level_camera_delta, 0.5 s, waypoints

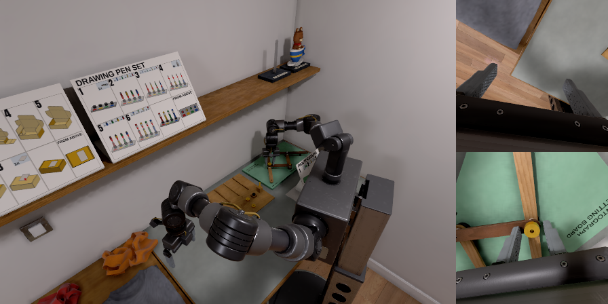R 243 1135 1389, 0 100 0, -100 0 -7, 37. L -197 840 545, 0 100 0, 49 0 87, 110. Base. Camera 1201, -2 59 80, 100 4 0

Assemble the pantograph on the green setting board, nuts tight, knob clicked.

R500500499500500500485 L500500500 B500500500
